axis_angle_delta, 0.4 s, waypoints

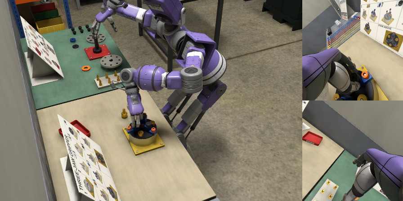R 422 -156 331, 0 0 -100, 100 0 0, 96, tips 15 -12 123, 21 106 124, 4 106 125, -13 107 122. L 484 355 122, 0 0 -100, -14 -99 0, 22, tips 16 -27 124, 26 -64 125, 7 -65 125, -10 -42 56. Base. Camera 888 1447 1211, -32 -70 -64, -90 43 -2

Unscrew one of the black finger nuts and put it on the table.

right position: 0.0 0.0 0.0
left position: 0.0 0.0 0.1; rotation: 0.00 0.00 -1.00 52.6; gripper: 3.3; thumb: -0.1 0.5 0.0; index: -0.1 -0.5 0.0; middle: 0.0 -0.5 0.0; ring: 0.0 0.1 0.5
base: 0.0 0.0 0.0
